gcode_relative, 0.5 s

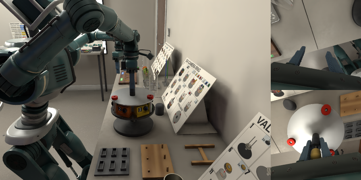R 416 8 217, 0 0 -100, 2 -100 0, 25. L 349 330 198, 0 0 -100, -51 -86 0, 62. Base. Camera 424 -774 505, 1 93 -37, 100 -2 -2

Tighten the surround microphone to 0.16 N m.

T1 G91 G1 X0.0 Y0.0 Z0.0 A0.1 B-0.1 C-40.9 S15.0
